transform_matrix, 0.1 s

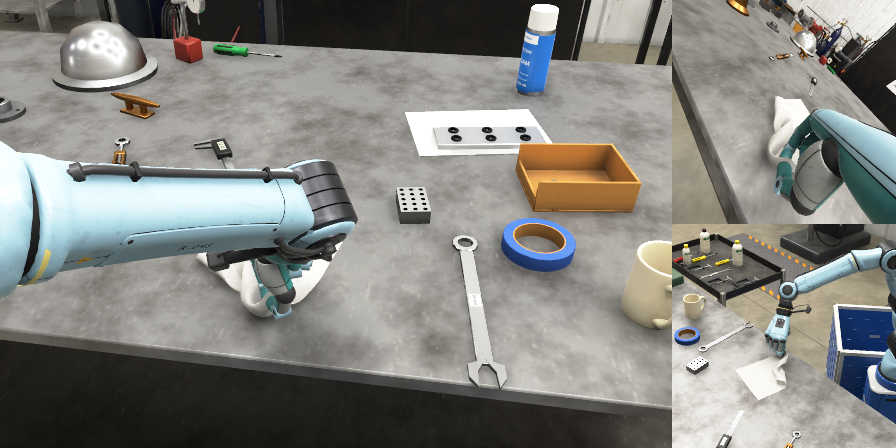R 489 -573 930, -1 -1 -100, 97 -26 0, 0, tips 20 46 127, 23 61 129, 8 54 75, -12 51 67, -26 49 61. Camera -61 -275 1500, 66 -48 -58, -59 -81 0
matrix: 0.257 0.967 -0.005 0.489 0.966 -0.257 -0.012 -0.573 -0.013 -0.002 -1.000 0.930; gripper: 0.000; thumb: 0.020 0.046 0.127; index: 0.023 0.061 0.129; middle: 0.008 0.054 0.075; ring: -0.012 0.051 0.067; little: -0.026 0.049 0.061

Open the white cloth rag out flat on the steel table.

matrix: 0.207 0.978 -0.001 0.489 0.978 -0.207 0.000 -0.571 0.000 -0.001 -1.000 0.920; thumb: 0.024 0.065 0.115; index: 0.027 0.042 0.116; middle: 0.008 0.053 0.075; ring: -0.012 0.051 0.066; little: -0.025 0.049 0.061
